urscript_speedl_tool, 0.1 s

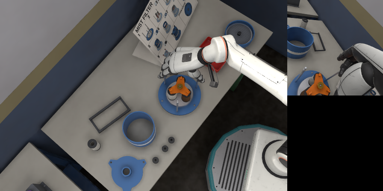R 48 1219 479, 0 100 0, -99 0 16, 122, tips 20 -19 174, 25 156 173, 6 93 161, -16 101 167, -36 115 153. Camera 2308, -9 95 31, 100 9 0

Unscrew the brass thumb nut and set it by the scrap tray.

speedl(in_tool([0.000, 0.000, 0.000, 0.00, 0.00, 0.00]), a=5)
rq_move(69)
set_thumb([0.000, 0.000, 0.000])
set_index([0.000, 0.000, 0.000])
set_middle([0.005, 0.001, -0.023])
set_ring([0.016, 0.012, -0.094])
set_little([-0.011, 0.022, -0.204])
